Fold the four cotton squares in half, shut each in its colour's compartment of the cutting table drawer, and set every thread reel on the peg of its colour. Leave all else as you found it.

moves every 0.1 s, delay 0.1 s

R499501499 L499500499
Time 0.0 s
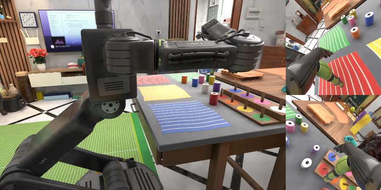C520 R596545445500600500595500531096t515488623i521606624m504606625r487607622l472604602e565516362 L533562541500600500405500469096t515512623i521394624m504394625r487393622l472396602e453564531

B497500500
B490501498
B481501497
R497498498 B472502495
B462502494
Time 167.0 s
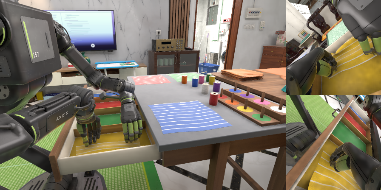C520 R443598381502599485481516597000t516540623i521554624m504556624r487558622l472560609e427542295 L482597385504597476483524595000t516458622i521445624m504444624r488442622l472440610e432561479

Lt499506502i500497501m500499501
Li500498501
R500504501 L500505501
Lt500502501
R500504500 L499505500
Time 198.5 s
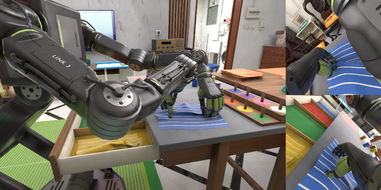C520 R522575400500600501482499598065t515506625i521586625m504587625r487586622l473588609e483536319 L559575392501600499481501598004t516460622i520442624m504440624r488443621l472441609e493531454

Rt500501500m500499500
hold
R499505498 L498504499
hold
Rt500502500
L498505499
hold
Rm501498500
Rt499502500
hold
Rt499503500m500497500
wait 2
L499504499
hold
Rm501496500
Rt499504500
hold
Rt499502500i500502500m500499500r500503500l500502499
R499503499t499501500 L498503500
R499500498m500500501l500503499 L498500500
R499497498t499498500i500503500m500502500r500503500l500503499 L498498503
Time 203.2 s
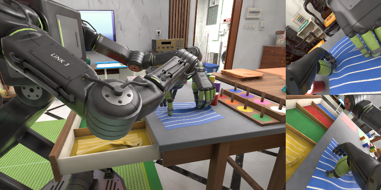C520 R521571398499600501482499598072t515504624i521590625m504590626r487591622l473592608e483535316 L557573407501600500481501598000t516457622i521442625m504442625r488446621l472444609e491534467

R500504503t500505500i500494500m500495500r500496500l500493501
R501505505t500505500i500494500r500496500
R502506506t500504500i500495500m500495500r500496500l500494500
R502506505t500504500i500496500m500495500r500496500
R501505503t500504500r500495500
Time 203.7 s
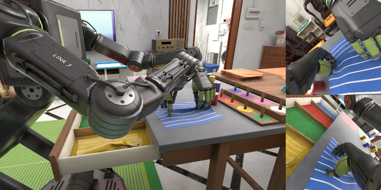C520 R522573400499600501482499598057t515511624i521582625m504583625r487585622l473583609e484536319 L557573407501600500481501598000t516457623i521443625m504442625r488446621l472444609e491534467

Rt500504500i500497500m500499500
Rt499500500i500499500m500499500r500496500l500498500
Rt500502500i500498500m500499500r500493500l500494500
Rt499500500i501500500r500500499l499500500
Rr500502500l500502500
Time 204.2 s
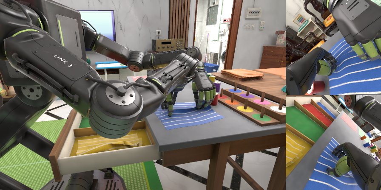C520 R522574400499600501482499598052t515514624i521579625m504581625r487577622l473579609e484536319 L557573407501600500481501598000t516457623i521443625m504442625r488446621l472444609e491534467

R499502500i500501500
R499503500
R499504500
R499504500t501500500
R499504500
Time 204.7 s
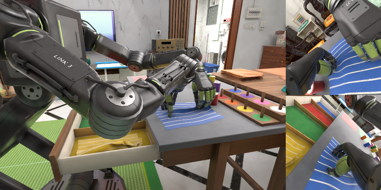C520 R522575400500600501482499598052t515513624i521580625m504580625r487581622l473583609e484536319 L557573407501600500481501598000t516457623i521443625m504442625r488446621l472444609e491534467

R499505500
hold
R499504500
hold
Rt500502500i500499500r500494500l500494500
R499504501t501507500i500497500m500498500
R499504502t501512499i500494500m500497500
R498504503t501515498i500493499m500496499
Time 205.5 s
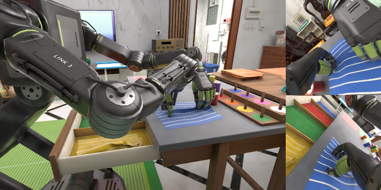C520 R523575400500600500482500598051t515513624i521578625m504579625r487576622l473577609e484536320 L557573407501600500481500598000t516457623i521443625m504442625r488446621l472444609e491534467

R498504504r500498500l500499500
R498503505t501514498i500495499m500496499r500497500l500497500 Lm501503499
R497503505t501513498m500496500r500496500l500496500
R497503505i500496500m500496500r500496500l500496500
R497503504t500508499i500497500m500496500r500496500l500497500 Lm500503499
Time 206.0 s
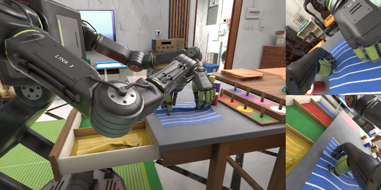C520 R522575402500600500482500598029t516527623i521570624m504573624r487571622l473573609e484537321 L557573407501600500481500598000t516457623i521443625m504442625r488446621l472444609e491534467

R498503504t500507499i500497500m500497500r500496500l500496500
R498503503i500497500m500497500
R498504504t500506499r500497500l500497500 Lt500493497
R498504504t500507499i500497500m500497500r500497500l500497500
R498504504
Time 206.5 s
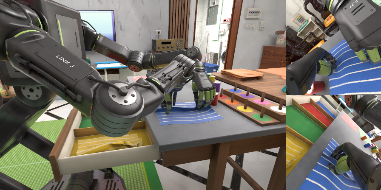C520 R522575403500600500482500598023t516529623i521565624m504568624r487566622l472569609e484537322 L557573407501600500481500598000t516457622i521443625m504442625r488446621l472444609e491534467

R497504505i500498500m500498500r500498500l500498500
R497504505t500508498i500498500m500498500r500498500l500498500
R498503505i500498500r500498500l500498500
R498503505t501508498i500498500m500498500r500498500l500498500
R498503504i500499500m500498500r500498500l500497500
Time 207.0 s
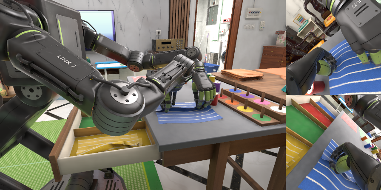C520 R522575405500600501482499598010t516537621i521559623m505564623r487563622l472565609e485537323 L557573407500600500481500598000t516457622i521443625m504442625r488446621l472444609e491534467

R498503503t500503500r500498500
R498503503i500501501m500499501r500498500l500498500
R498504502t500502500i500501501r500498500l500498500
Rt500503500i500500501m500500501r500498500
Rt500504499m500499500r500498500l500498500
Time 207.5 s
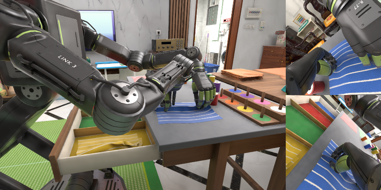C520 R521575406500600501482499598006t516538622i520557623m505561624r487560622l472562609e485537324 L557573407501600500481500598000t516457622i521443625m504442625r488446621l472444609e491534467

Ri500499500r500498500
Rt500505499m500499500r500498500l500498500
R499504500
hold
Rt500505499i500499500m500499501r500499500
R498504501i500498500l500499500
Rm500498500r500499500
Rt500506498i500497500r500498500l500498500
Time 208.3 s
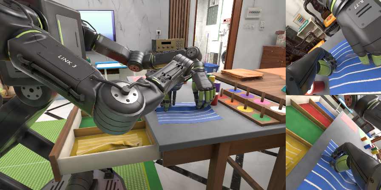C520 R521575406500600501482499598004t516539622i520556624m505559624r487557622l472559609e485537324 L557573407501600500481500598000t516457622i521443625m504442625r488446621l472444609e491534467

Rm500498500
R499504500
Rl501499500
R499503499t500507498i500498499r500499500 L499500501
R499500499m500499500 L499498502
R498495499i500497499l500499500 L499495503
R498488499 L499492504
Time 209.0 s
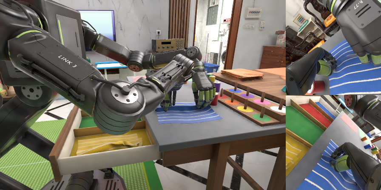C520 R521575406499600501482499598000t516541622i521556624m505557624r487555622l473557609e485537323 L557572408500600500481501598000t516457622i521443625m504442625r488446621l472444609e491534468

R499484498499500499500m500498499r500499500 L498489504
R499483498i500496499 L497487504
R498483499t500506498 L497486503
R498483499m500499500l500499500 L498486502
R498483499 L498485502
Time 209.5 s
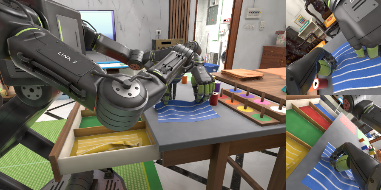C520 R521566406500600500482500598000t516542622i521556624m505556624r487554622l472556609e487533322 L557565410501600500481501598000t516457622i521443625m504442625r488446621l472444609e491532470

R498484499 L499484503
R499484499i500495499r500499500 L499484503
R499483500 L499484502
R498483501 L498485501
R498484501t501507498m500498500 L498485501
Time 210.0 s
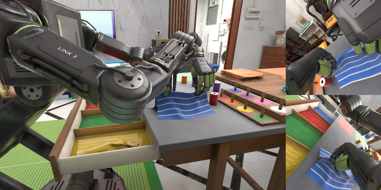C520 R521556405500600500482500598000t516542622i521556625m505556624r487553622l472555609e489529322 L556556411501600500481501598000t516457622i521443625m504442625r488446621l472444609e493529471

R498485500l500499500 L499484501
R498485500 L498484501
R499484500i499494498m500498499r500499500 L497483501
R499484500t501508497l500499500 L498482501
R499485500 L499484500
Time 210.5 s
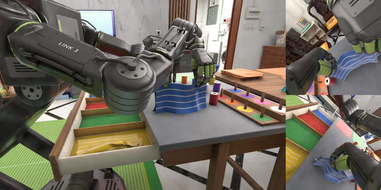C520 R520547405500600500482500598000t516542623i521556625m505556624r487553622l472554609e491525323 L556547412501600500481501598000t516457622i521443625m504442625r488446621l472444609e494524472

R500489500 L499489500
R499493500 L498493501
hold
R499499500
hold
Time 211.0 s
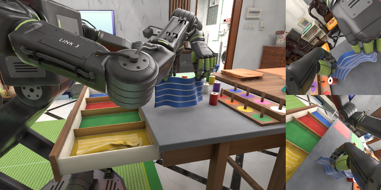C520 R520542405500600500482500598000t515542623i521556625m505555624r487552622l472554609e492523323 L556542412500600500481501598000t516457622i521443625m504442625r488446621l472444609e495523472

hold
hold
R499501500
hold
hold
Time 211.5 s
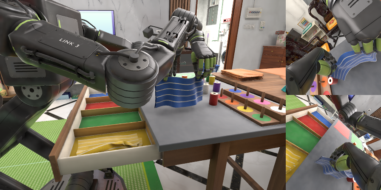C520 R520542405500600500482500598000t515542623i521556625m504555624r487552622l472554609e492523323 L556542412500600500481501598000t516457622i521443625m504442625r488446621l472444609e495523472

hold
hold
hold
hold
hold
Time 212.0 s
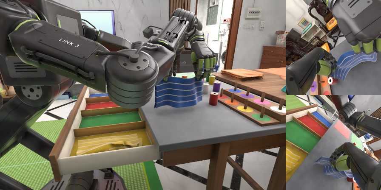C520 R520542406500600500482500598000t515542622i521556625m504555624r487552622l472554609e492523323 L556542412500600500481501598000t516457622i521443625m504442625r488446621l472444609e495523472

hold
hold
hold
hold
hold
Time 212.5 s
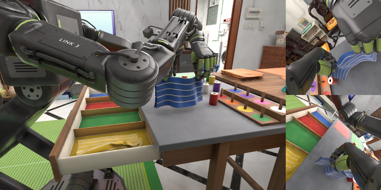C520 R520542406500600500482500598000t515542622i521556625m504555624r487552622l472554609e492523323 L556542412500600500481501598000t516457622i521443625m504442625r488446621l472444609e495523472

hold
hold
hold
hold
hold
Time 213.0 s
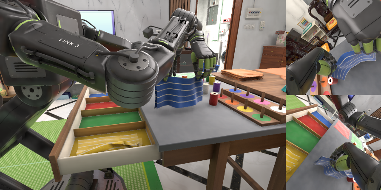C520 R520542406500600500482500598000t515542622i521556625m504555624r487552622l472554609e492523323 L556542412500600500481501598000t516457622i521443625m504442625r488446621l472444609e495523472

hold
hold
hold
hold
hold
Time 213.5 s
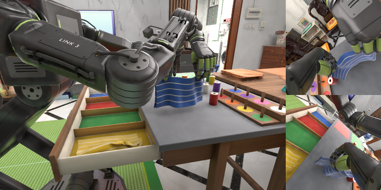C520 R520542406500600500482500598000t515542622i521556625m504555624r487552622l472554609e492523323 L556542412500600500481501598000t516457622i521443625m504442625r488446621l472444609e495523472

hold
hold
hold
hold
hold
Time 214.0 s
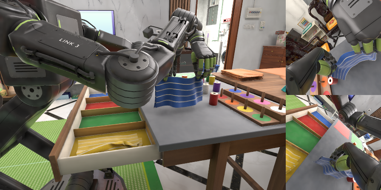C520 R520542405500600500482500598000t515542622i521556625m504555624r487552622l472554609e492523323 L556542412500600500481501598000t516457622i521443625m504442625r488446621l472444609e495523472

hold
hold
hold
hold
hold
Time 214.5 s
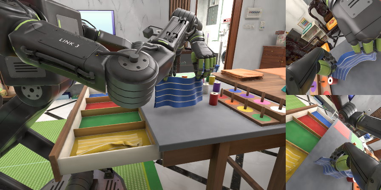C520 R520542406500600500482500598000t516542622i521556625m504555624r487552622l472554609e492523323 L556542412500600500481501598000t516457622i521443625m504442625r488446621l472444609e495523472

B499502500
B496507500
B491516501
Rt501507498 B486526502
B481534503
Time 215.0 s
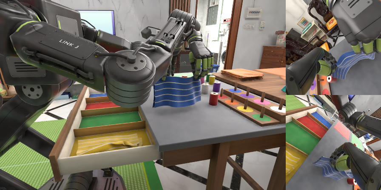C520 R517542412500600500482500598000t516542622i521556625m504555624r487552622l472554609e488523330 L552542418500600500481500598000t516457622i521443625m504442625r488446621l472444609e491523479

B477541503
Rr500499500 B474547504
Rm500498500 L499500500 B472552504
B470555504
B468558504
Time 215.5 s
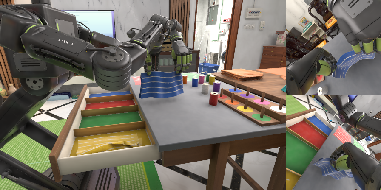C520 R502542440500600500480500598000t516543623i521556625m504555625r487551622l472554609e475523358 L538542448500600500480500598000t516457622i521443625m504442625r488446621l472444609e476523507

Rt501508497m500498499l500499500 B468557505
Ri500493498 B468557505
B470554504
B472551504
B476545504
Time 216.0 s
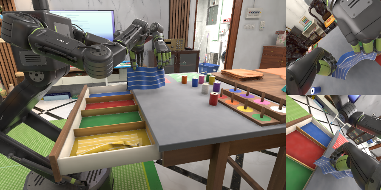C520 R485542474500600500478500598000t516542623i521556625m504554624r487551622l472553609e459523390 L520542481501600499478501598000t516457622i521443625m504442625r488446621l472444609e457523538

B478539503
B483531502
Rr500499500 B487523502
B492515501
hold
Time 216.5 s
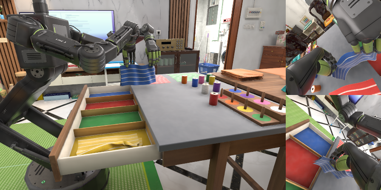C520 R476542490500600500478500597000t516542623i521556625m504554624r487551622l472553609e451523406 L511542498501600499477501597000t516457622i521443625m504442625r488446621l472444609e448523555

hold
hold
hold
R497500502500500500500
hold
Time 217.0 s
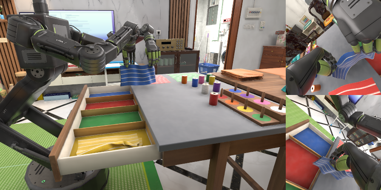C520 R476542490500600500478500597000t516543623i521556625m504554624r487550622l472553609e451523407 L511542498501600500477500597000t516457622i521443625m504442625r488446621l472444609e448523555

hold
hold
hold
hold
hold
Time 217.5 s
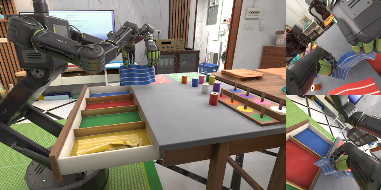C520 R476542490500600500478500597000t516543623i521556625m504554624r487550622l472553609e451523407 L511542498500600500477501597000t515457622i521443625m504442625r488446621l472444609e448523555

hold
hold
hold
hold
hold
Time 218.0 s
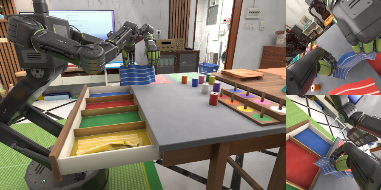C520 R476542490500600500478500597000t516543623i521556625m504554624r487550622l472553609e451523407 L511542498501600500477501597000t515457622i521443625m504442625r488446621l472444609e448523555

hold
hold
hold
hold
R495500499 L495501499
R491500499 L491501499
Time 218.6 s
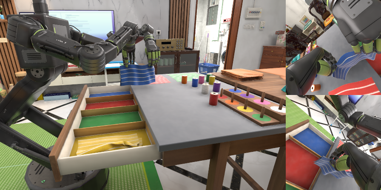C520 R475542490500600500478500597000t516543623i521556625m504554624r487550622l472553609e451523406 L510542498501600500477501597000t515457622i521443625m504442625r488446621l472444609e448523555

R487500498 L486500498
R483500498 L483500498500501500500
R479501497500501500500 L479501497
R476502496 L476502496
R476501496500501500500 L475502495
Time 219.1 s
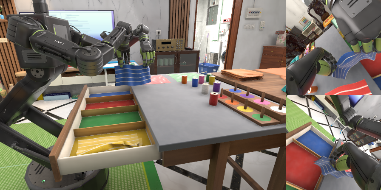C520 R465542488500600500479500598000t516543623i521556625m504554624r487550622l472553609e448525402 L501542496501600500478501598000t515457622i521443625m504442625r488446621l472444609e444528560

R476500497 L475501495500501500500
R475501496 L476501496
R474502496500501501500 L476501497500501501500
R475502496 L475502497
R475503497500501500500 L475502497500501500500
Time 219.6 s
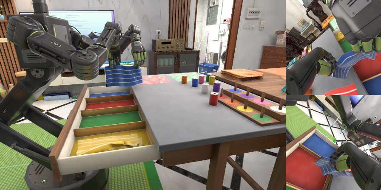C520 R452543486500600500480500598000t516543623i521556625m504554624r487550622l472553609e446527398 L487542494501600500479500598000t515457622i521443625m504442625r488446621l472444609e440533564

R474502498 L475503497
R474502498 L475503496500501501500
R475503497500501500500 L476504496500501501500
R476505497 L477505496
R478509497 L478510497500501500500
